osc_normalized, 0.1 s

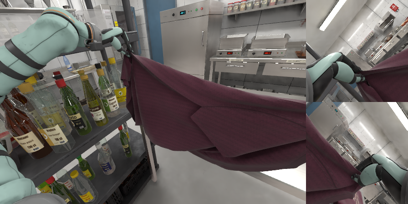R 518 -88 334, 53 -1 -85, 85 -2 53, 0, tips 13 37 102, 17 49 105, 5 48 105. L 493 413 453, 62 0 -78, -78 1 -62, 0, tips 13 -28 106, 18 -41 105, 3 -41 106. Base. Head 38 20. Camera 173 59 504, 66 58 -49, 60 -79 -12

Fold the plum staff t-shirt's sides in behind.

[0.000, 0.000, 0.000, 0.000, 0.000, 0.000, 1.00, 0.000, 0.000, 0.000, 0.000, 0.000, 0.000, 0.000, 0.000, 0.000, 0.000, 0.000, 0.000, 0.000, 0.000, 0.000, 1.00, 0.000, 0.000, 0.000, 0.000, 0.000, 0.000, 0.000, 0.000, 0.000, -0.039, 0.000, 0.000, 0.000, 0.000]
